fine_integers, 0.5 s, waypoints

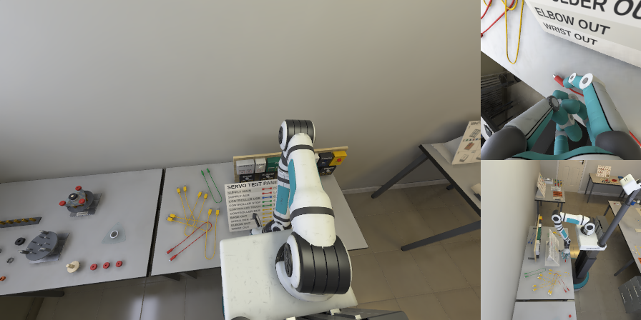R 244 96 849, 1 51 -86, -61 -68 -41, 24, tips 0 31 90, 19 -6 146, -1 -8 126, -10 18 147, 16 5 106. Base. Camera 15 176 1876, 59 -9 -80, -14 -99 0
24366,9579,84945,-24818,8485,2183,2389,0,3150,9016,1902,-603,14618,-71,-779,12566,-1040,1769,14675,1577,469,10595,0,0,0

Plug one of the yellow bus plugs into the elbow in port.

30688,6707,93439,-26709,1411,1314,2885,0,2854,9979,1895,-591,14620,-1174,-1641,10777,-1115,1698,14677,1981,688,9443,-13,-5,0
